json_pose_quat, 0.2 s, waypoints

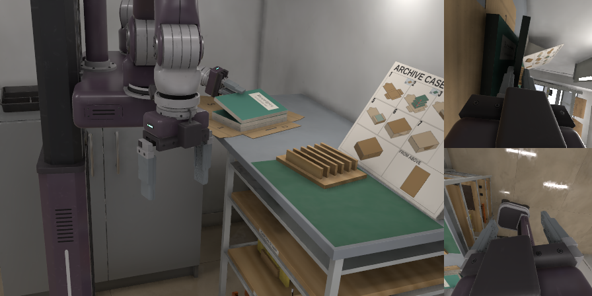R 70 -485 183, 0 0 -100, -89 -45 0, 94. L 401 387 76, 73 -63 -27, 14 -26 96, 20. Base. Camera -29 -1225 552, 21 90 -38, 98 -21 5
{"right": {"position": [0.070, -0.485, 0.183], "rotation": [0.002, 0.852, -0.524, 0.000], "gripper": 0.094}, "left": {"position": [0.401, 0.387, 0.076], "rotation": [0.534, 0.743, 0.292, 0.279], "gripper": 0.020}, "base": [0.000, 0.000, 0.000]}

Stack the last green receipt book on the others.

{"right": {"rotation": [0.001, 0.852, -0.524, 0.000]}, "left": {"position": [0.401, 0.386, 0.076], "rotation": [0.529, 0.746, 0.292, 0.279], "gripper": 0.026}}
